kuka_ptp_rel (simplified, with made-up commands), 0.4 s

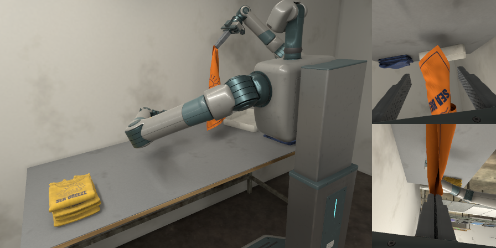R joints 95 28 -46 79 114 -93 -26, 637 -59 566, 0 77 -64, -100 0 0, 2. L joints 56 51 -62 84 136 -63 -82, 635 182 161, 0 -93 -37, 100 0 0, 90. Torso joints 722. Base. Camera -636 835 665, 84 -43 -34, -48 -87 -8

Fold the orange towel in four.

R: PTP_REL {A1 0.44, A2 -0.05, A3 1.26, A4 -1.30, A5 0.90, A6 0.28, A7 -0.23}
R: GRIP(0.0)
L: PTP_REL {A1 1.48, A2 -2.36, A3 -3.93, A4 1.00, A5 -4.98, A6 3.37, A7 3.25}
L: GRIP(89.7)
